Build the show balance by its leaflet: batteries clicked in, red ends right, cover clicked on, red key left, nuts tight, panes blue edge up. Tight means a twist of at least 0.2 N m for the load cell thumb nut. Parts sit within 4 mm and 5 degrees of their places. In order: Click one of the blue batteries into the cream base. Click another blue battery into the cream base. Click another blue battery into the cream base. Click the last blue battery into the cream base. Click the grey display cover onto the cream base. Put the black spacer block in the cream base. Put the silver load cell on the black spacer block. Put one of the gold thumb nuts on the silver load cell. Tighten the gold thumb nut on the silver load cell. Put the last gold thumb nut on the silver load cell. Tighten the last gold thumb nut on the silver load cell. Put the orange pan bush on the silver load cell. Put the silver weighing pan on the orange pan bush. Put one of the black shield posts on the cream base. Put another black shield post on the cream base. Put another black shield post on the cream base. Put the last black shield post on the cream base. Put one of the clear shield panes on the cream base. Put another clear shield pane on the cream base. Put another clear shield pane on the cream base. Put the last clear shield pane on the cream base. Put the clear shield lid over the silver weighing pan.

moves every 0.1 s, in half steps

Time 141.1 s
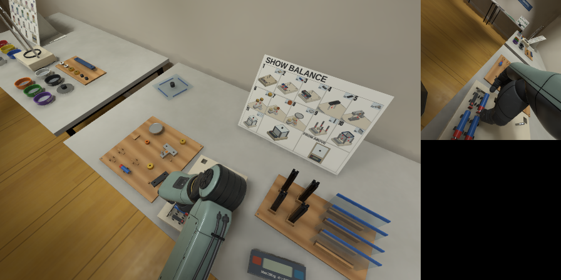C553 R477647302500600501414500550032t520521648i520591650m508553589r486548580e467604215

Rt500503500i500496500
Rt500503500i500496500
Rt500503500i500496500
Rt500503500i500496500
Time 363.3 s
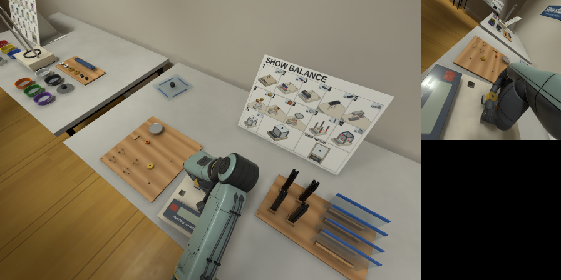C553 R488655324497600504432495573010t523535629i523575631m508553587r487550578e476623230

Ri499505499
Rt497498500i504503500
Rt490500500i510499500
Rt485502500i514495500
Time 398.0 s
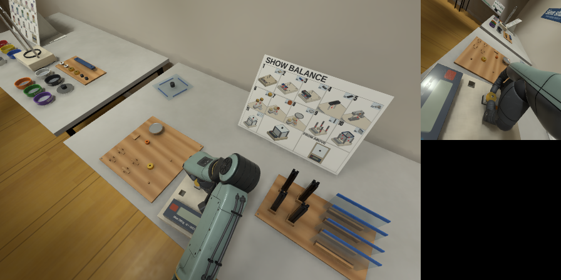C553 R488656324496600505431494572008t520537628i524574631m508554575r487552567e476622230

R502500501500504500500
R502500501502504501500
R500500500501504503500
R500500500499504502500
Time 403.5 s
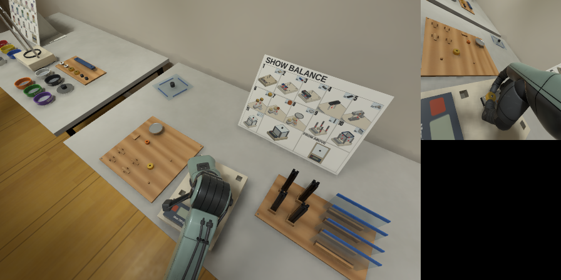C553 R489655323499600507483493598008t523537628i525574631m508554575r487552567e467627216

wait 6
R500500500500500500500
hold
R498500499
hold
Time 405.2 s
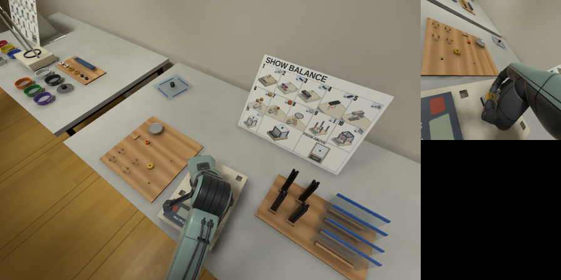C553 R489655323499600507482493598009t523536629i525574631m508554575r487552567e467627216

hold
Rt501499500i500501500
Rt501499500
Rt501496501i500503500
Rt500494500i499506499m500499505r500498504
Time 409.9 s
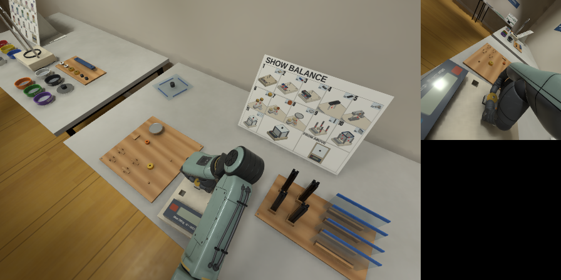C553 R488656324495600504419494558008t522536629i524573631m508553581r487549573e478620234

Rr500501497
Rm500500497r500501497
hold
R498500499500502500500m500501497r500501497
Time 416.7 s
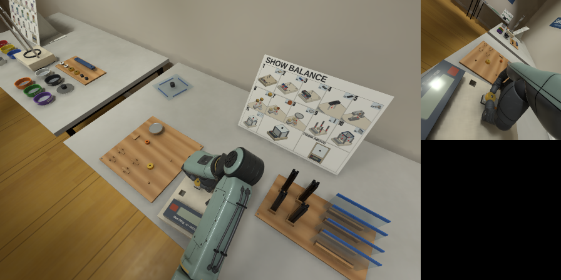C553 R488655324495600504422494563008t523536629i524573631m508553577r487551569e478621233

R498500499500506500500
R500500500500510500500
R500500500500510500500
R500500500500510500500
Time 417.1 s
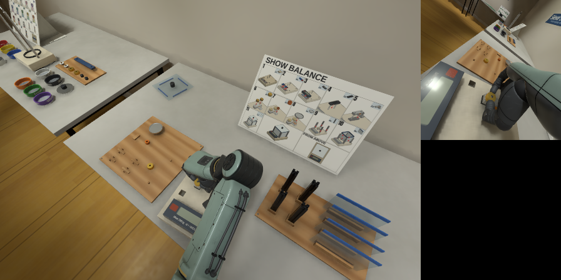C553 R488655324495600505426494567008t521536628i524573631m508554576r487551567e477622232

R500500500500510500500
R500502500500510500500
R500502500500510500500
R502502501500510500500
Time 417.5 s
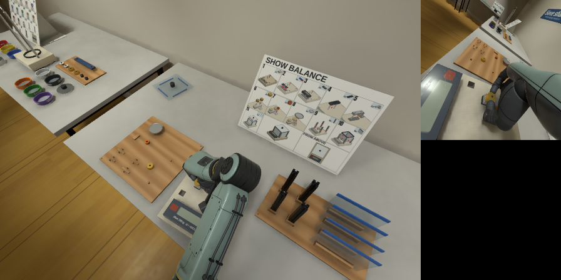C553 R488655324495600505431493572008t520536628i524573631m508554576r487551567e476622230

R502502501501510498500
R502502501501508498500
R502502501500506500500t505516492r500501500
hold
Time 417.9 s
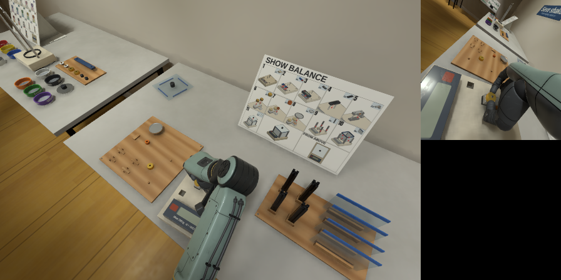C553 R488655324496600506435493575008t520536628i525573631m508554576r487551567e475623228

R501502503500504500500
R501502503500504500500
R502500501500504500500
R502502501500506500500
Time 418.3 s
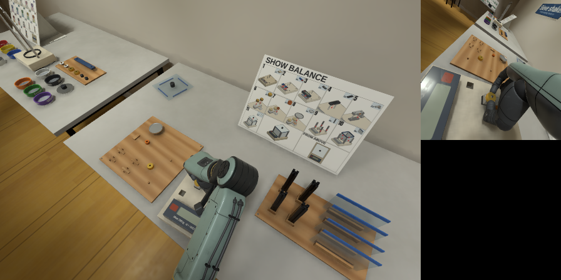C553 R488655324496600505436493577008t520536629i525573631m508554576r487552567e475623228

hold
R502502501500504500500
R502502501500506500500
hold
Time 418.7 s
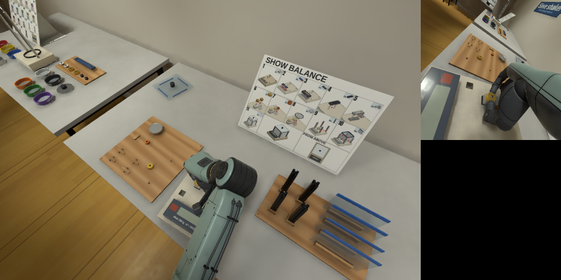C553 R488655324497600506439494579008t519536628i525573631m508554576r487552567e474624227

R502502501500504500500t506516492i502484491
R502502501500506500500
hold
R502500501502504501500
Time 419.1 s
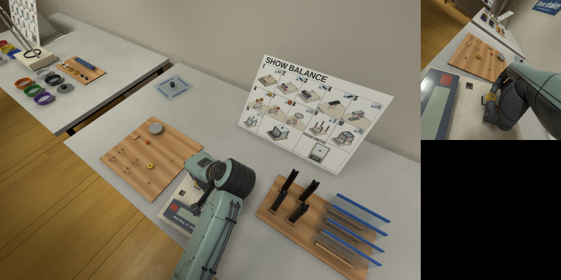C553 R488655324497600506440494580008t519536628i524573631m508554576r487552567e474624227

R502500501502506501500
R502500501500506500500
R502502501500506500500
Rt507517492
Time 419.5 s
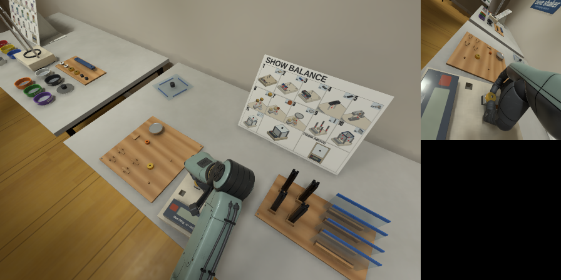C553 R489655324497600506443494582008t520536628i524573631m508554576r487552567e473624226

R500502500499504502500
R500502500499506502500
hold
R500500500502504501500
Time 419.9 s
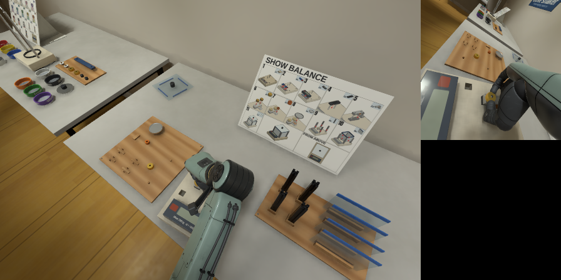C553 R489655324497600505444494583008t520536629i524573631m508554576r487552567e473624226

R500500500502506501500
R500502500502508501500
R500500500500510500500
R500500500500512500500
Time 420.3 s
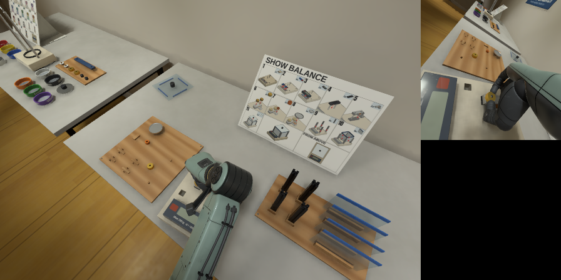C553 R489655324497600506448494585008t520536629i524573631m508554576r487552567e472625225

R498502499502512501500
R497502498502510501500
R497502498500510500500
R497502498500510500500
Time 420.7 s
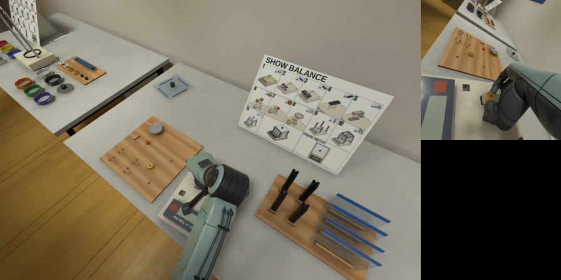C553 R489655324498600506455494589008t520537628i524573630m508554576r487552567e471625223

R497500498502510501500
R497500498502508501500
hold
R495500497500504500500t508517492i503485493
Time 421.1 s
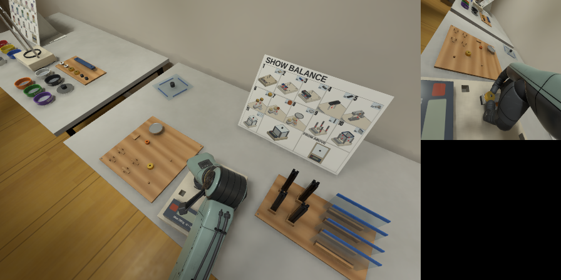C553 R489655324498600506460493591008t520537628i524573630m508554576r487552567e471626222

hold
R494500498502504501500
R494502498502504501500
R495502497500504500500
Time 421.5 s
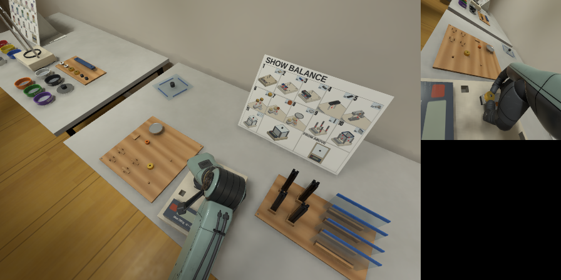C553 R490655324498600507462493592008t520537629i524573631m508554576r487552567e470626221

R494502498500504500500
R494502498500504500500
R494500498502504501500
R494500498502504501500
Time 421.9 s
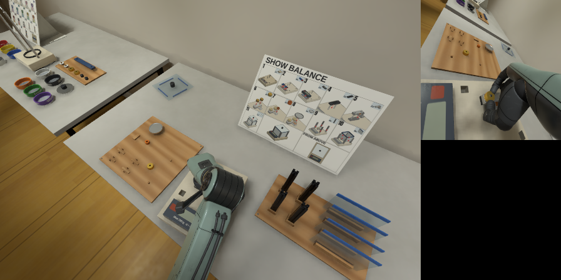C553 R490655324498600506464493593008t520537629i525573631m508554576r487552567e470626221

R495502497500504500500
R494502498500504500500
R494502498500504500500
R494502498502504501500
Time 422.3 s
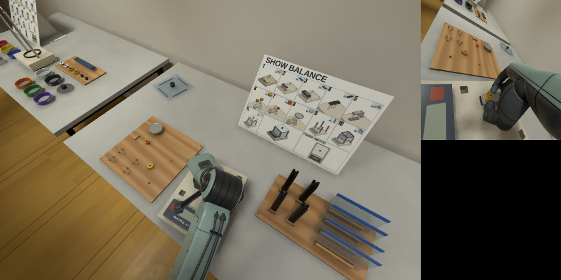C553 R490655324499600506466494594008t520537629i525573631m508554576r487552567e469626220

R494502498502504501500
R494502498500504500500
R494502498500506500500
hold
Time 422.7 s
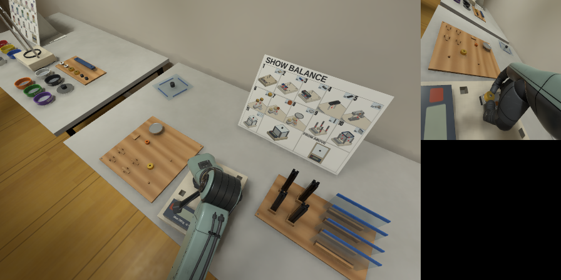C553 R490655324499600506469494595008t520537629i525573631m508554576r487552567e469626220

R494502498502504501500
Rt509517491
R494502498500504500500
R494502498499506502500
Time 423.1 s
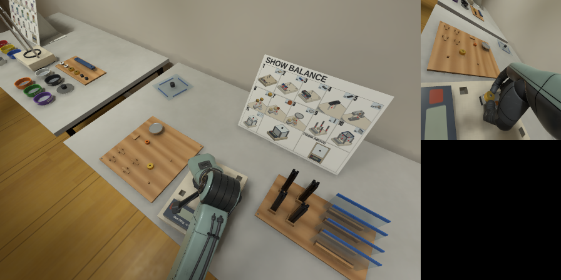C553 R490655324499600507470493595008t520537629i525573631m508554576r487552567e469626219

hold
R492500497500504500500
R492500497500506500500
hold
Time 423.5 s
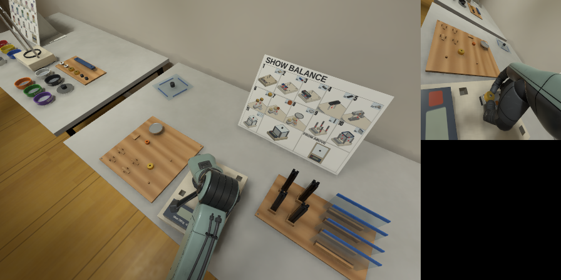C553 R490655324499600506473494596008t520537629i525573631m508554576r487552567e468627219

R494500498502504501500
R494500498502504501500
R494500498500504500500
R492500497500506500500
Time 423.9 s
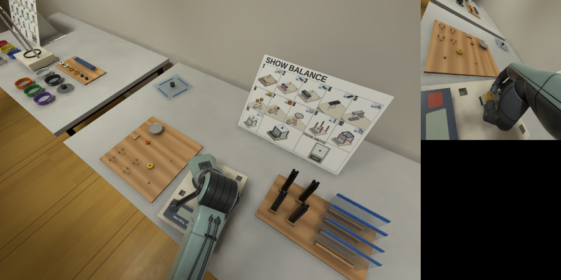C553 R490655324499600506475494597008t520537629i525573631m508554576r487552567e468627218

Rt510517491
R494502498500504500500
R494502498500504500500
R492500497500504500500
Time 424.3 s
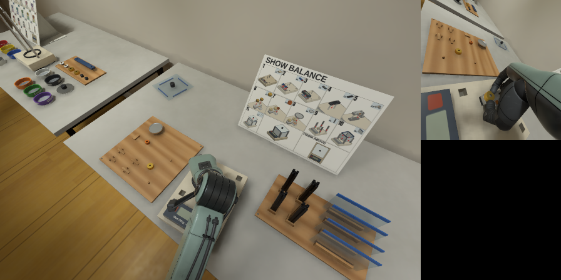C553 R490655324499600506478494597008t521537629i525573631m508554576r487552567e468627218

R492500497502504501500
R492502497502504501500
hold
hold
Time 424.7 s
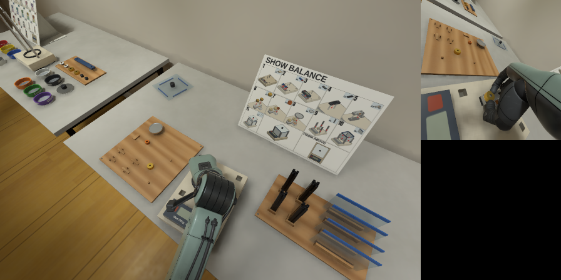C553 R490655324499600507479493598008t521537628i525573631m508554576r487552567e467627217

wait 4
R498500499500500500500
hold
hold
hold
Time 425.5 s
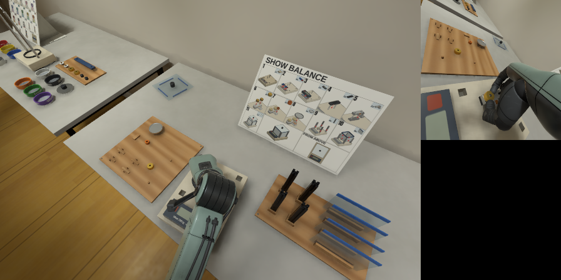C553 R490655324499600506479493597008t522537629i525573631m508554576r487552567e468627218

R500500500500500500500
hold
hold
hold
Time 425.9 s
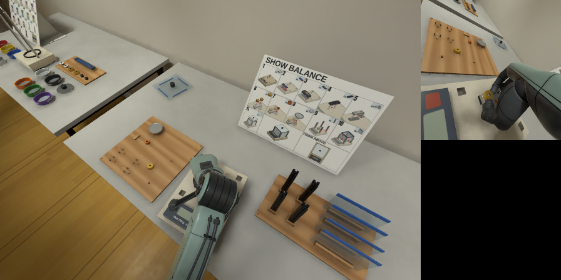C553 R491656324499600506478494597007t524537628i524572631m508554576r487552567e468627218

hold
R494498498t505514494i501489495
Rt502505498i500495498
Rt500499500i501500500
Ri500501500
Rt500499500
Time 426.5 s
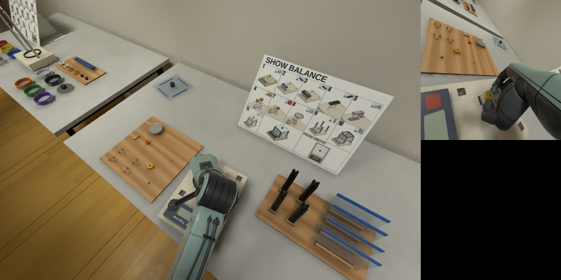C553 R491655324499600506479493598009t523536629i524574631m508554576r487552567e468627218

Rt501499500i500501500
Rt501497500i500502499
Rt501493500i500508499m500499503r500499503
Rt500490500i499511499m500498508r500498506
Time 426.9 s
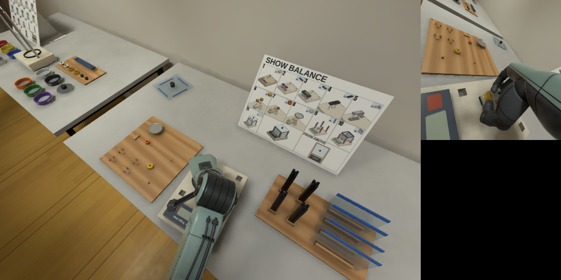C553 R490655324499600506479494597017t524530629i524579630m508553578r487551569e468627218

Rt499495500i499507500m500498509r500499506
Rt498500500i499502500m500500508r500499507
Rm500501506r500499506
Rt499502500r500498505
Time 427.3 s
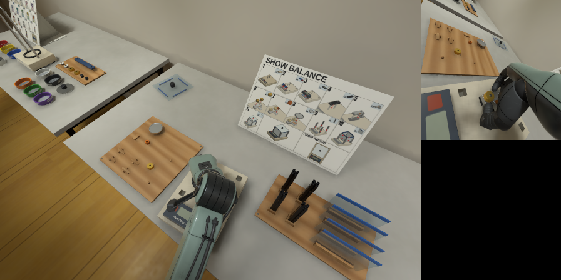C553 R490655324499600506479494597021t522528629i523584630m508553588r487549578e468627218

hold
hold
R496490500500502500500r500500501
R491478499
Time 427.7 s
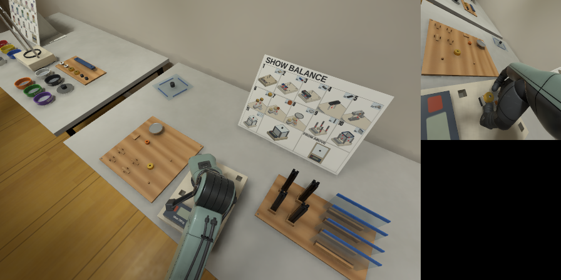C553 R489654324499600507480493598020t522529629i523584630m508553589r487548579e468627218

R490468501500502500500
R490464505500500500500
R474470514498492499500
R454482523496486500500
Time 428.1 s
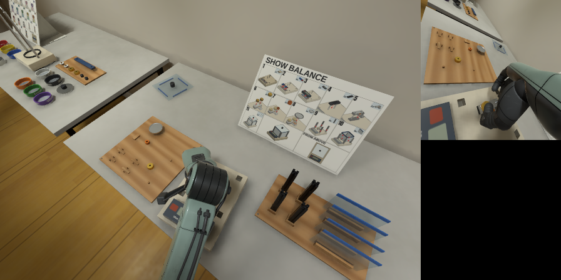C553 R486648325499600506478494597020t522529629i523584630m508553589r487548580e468626220

R440494531496482500500
R433502533496480500500
R431504534496482500500
R432506532496482500500
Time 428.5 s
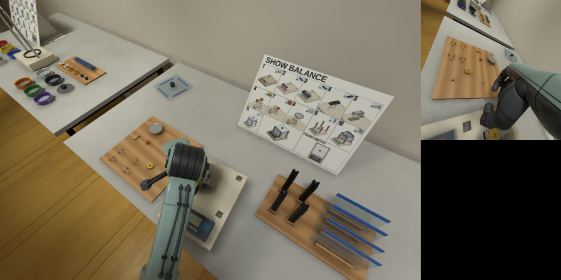C553 R470648333500600502463498593020t522529629i523584630m508553589r487548580e467624228

R432510532498484499500
R432514532500488500500
R433518531
R436522533
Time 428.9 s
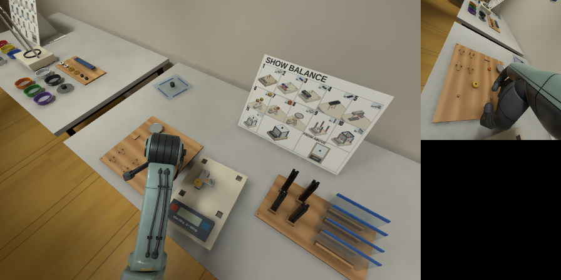C553 R455651340501600500456500590020t522529629i523584630m508553589r487548580e463622234

R437524531
R438524529
R449524524
R463524517
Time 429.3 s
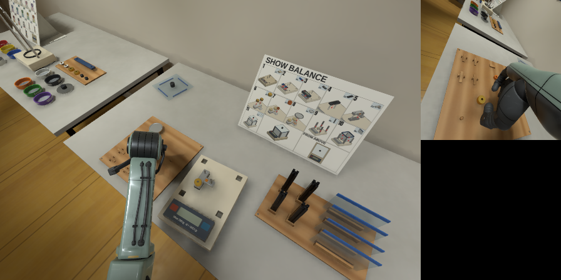C553 R443657346501600500456500590020t522529629i523584630m508553589r487548580e459621238

R480524509
R493522503
R498514499
hold
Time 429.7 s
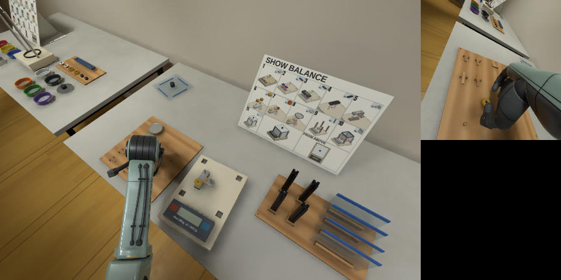C553 R441661347500600501456499590020t522529629i523584630m508553589r487548580e458621237

hold
hold
R502502501
R502506501
R503510499
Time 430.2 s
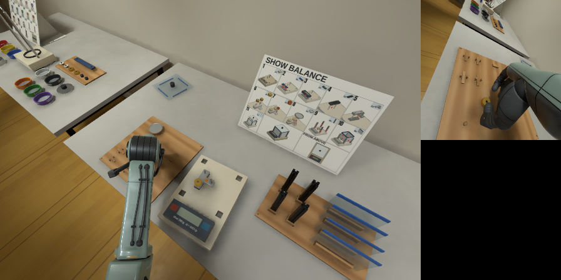C553 R441661347500600501456499590020t522529629i523584630m508553589r487548580e458621237

R503514499
R504516500498500499500
R504518500
R502518501
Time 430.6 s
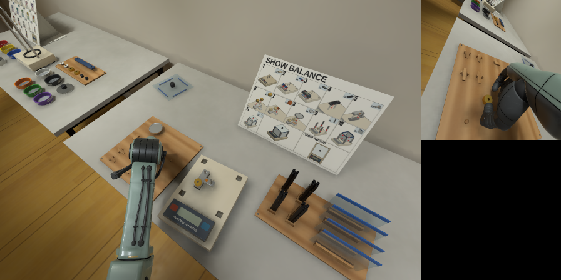C553 R442665347501600500456500590020t522529629i523584630m508553589r487548580e459621237

R500516500
R498512499
R498508499
hold
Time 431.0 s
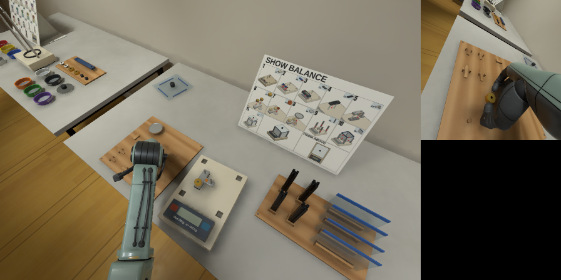C553 R442668347501600500456500590020t522529629i523584630m508553589r487548580e459621237

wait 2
R500500500
R500502500
hold
R500502500
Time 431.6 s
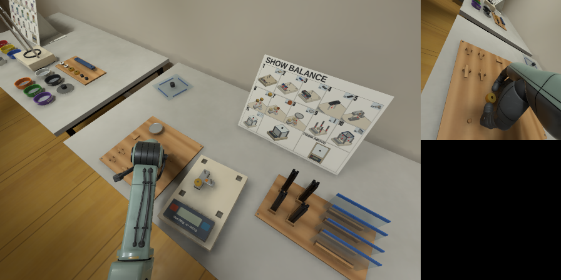C553 R442668347501600500456500590020t522529629i523584630m508553589r487548580e459621237

R500504500
hold
R501502498
R501502498
R500504500
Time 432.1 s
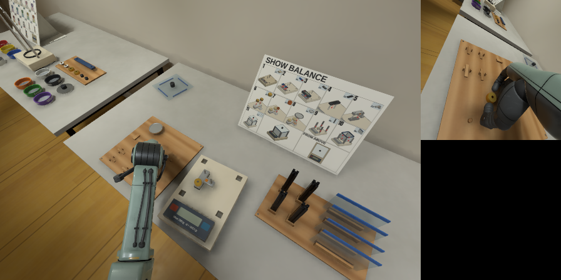C553 R442669347501600500456500590020t522529629i523584630m508553589r487548580e459622236

hold
R500500500i500500501
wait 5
Rt500502500i500498501
Rt500505500i501495500
hold
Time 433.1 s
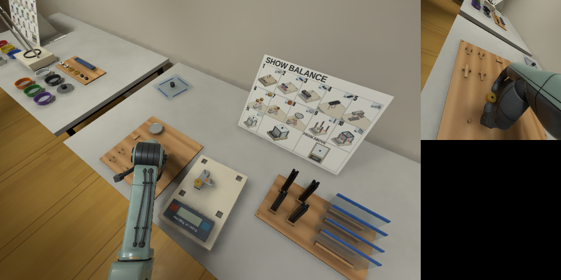C553 R442668347501600500456500590019t522530629i523582631m508553589r487548580e459621237

Ri501495500
R501500498t500502500i500495500
hold
R500500500t500502500i500498500
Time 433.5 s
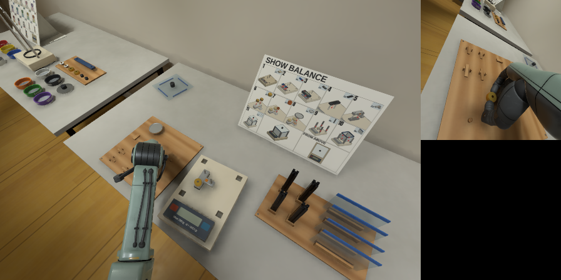C553 R442669347501600500456500590011t522534629i524576630m508553589r487548580e459622236

Rt500499499
R500502500t500502499i500497499m500500498r500500497
Rm500500496r500500496
Rt500503499i500497499
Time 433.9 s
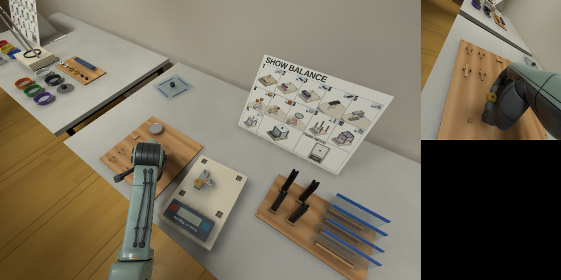C553 R442669347501600500456500590010t522535629i524574630m508553587r487548577e459622237

Rt500503499i500496499m500500496r500500496
R500502500m500500496
Rm500500496r500500497
Rm500500496r500501497
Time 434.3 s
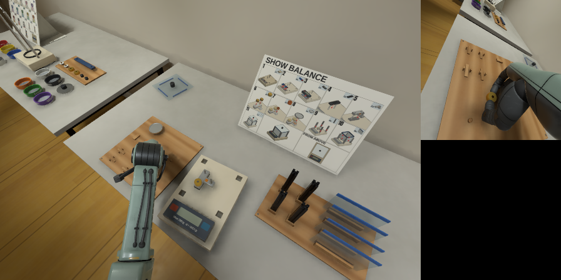C553 R442669347501600500456500590009t522535629i524574630m508553582r487549573e459622237

hold
Rm500500497r500501498
Rr500501498
R500504500
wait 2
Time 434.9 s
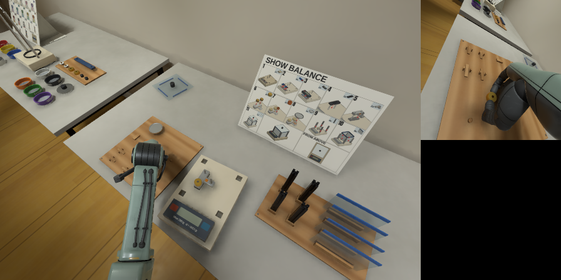C553 R442669347501600501456500590009t522536629i524574630m508553578r487550569e459622237

R500498500
R500494500
R500488500
R500482500
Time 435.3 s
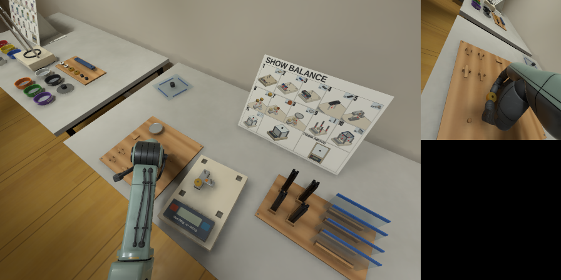C553 R442667347501600500456500590009t522536629i524574631m508553578r487550569e459622237

R500480500
R500482500
R500482500
R500482500
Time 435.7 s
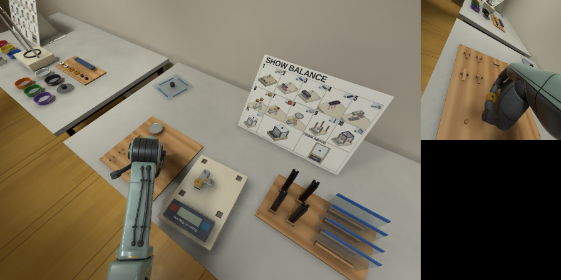C553 R442663347501600500456500590009t522536629i524574631m508553578r487550569e459621237

R500484500
R500486500
R500492500
hold
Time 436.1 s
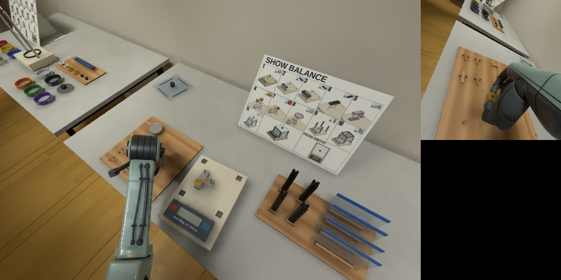C553 R442661347501600500456500590009t522536629i524574631m508553578r487550569e459621238

hold
R506490499
R511480498
R517472496
